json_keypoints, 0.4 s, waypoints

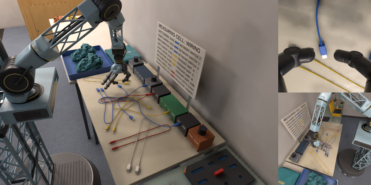R 561 360 57, 0 -1 -100, -97 -24 0, 32, tips 0 -29 157, 30 124 157, 0 26 160, -30 125 157. Base. Camera 413 -843 909, 19 76 -62, 97 -23 1
{"arm": {"points": [561.3, 360.6, 176.7, 586.1, 366.1, 56.6, 535.7, 353.6, 56.9], "thumb": [0.0, -28.8, 157.4], "index": [30.3, 124.2, 157.3], "middle": [0.0, 26.5, 160.0], "ring": [-30.3, 124.6, 157.1]}, "base": [0.0, 0.0, 0.000]}

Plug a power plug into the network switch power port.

{"arm": {"points": [591.9, 331.3, 204.0, 616.8, 324.8, 84.0, 566.0, 336.8, 84.1], "thumb": [0.0, -28.9, 157.5], "index": [30.3, 124.4, 157.1], "middle": [0.0, 26.0, 159.9], "ring": [-30.3, 125.0, 157.0]}}
